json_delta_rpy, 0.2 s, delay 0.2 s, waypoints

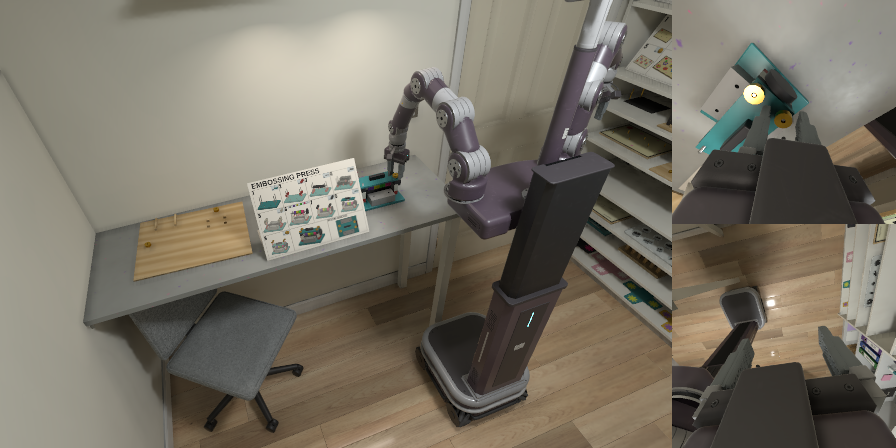R 229 -470 328, 0 0 -100, 0 -100 0, 94. L 468 230 117, 0 0 -100, -82 -57 0, 38. Base. Camera -843 915 1094, 73 -22 -65, -34 -94 -5

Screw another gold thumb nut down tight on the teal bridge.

{"right": {"position": {"x": -0.3, "y": -0.1, "z": -0.5}, "rotation": {"roll": 0.3, "pitch": 0.0, "yaw": -0.1}}, "left": {"position": {"x": 0.0, "y": -0.1, "z": 0.5}, "rotation": {"roll": -0.3, "pitch": 0.2, "yaw": 28.3}}, "base": {"forward": 0.0, "left": -0.6, "turn_left": 0.0}}
